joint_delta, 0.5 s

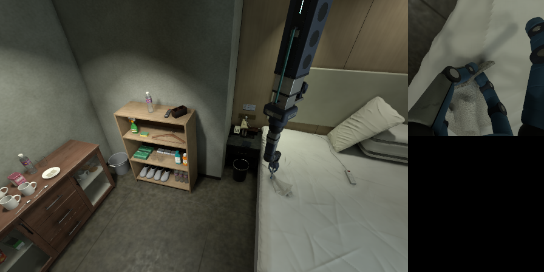R joints -10 -1 71 -1 -70 69, 265 50 29, 0 1 -100, 53 -85 0, 0, tips 0 -7 149, 90 0 145, -2 8 148, -101 0 140. Torso joints 474. Base. Camera -1148 -606 1529, 48 64 -60, 80 -60 0

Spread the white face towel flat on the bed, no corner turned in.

R498500500505500498500t500533476i501500500m502459465r499500499 B553559379
